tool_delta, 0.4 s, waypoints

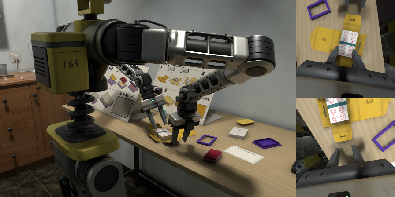R 118 419 905, -13 95 27, 90 -1 44, 38. L 48 412 1049, 35 87 -34, -89 20 -41, 41. Base. Camera 461, 0 27 96, 100 1 0

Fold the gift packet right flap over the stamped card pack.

R498498515499501503492 L498500502502502495492 B500500500
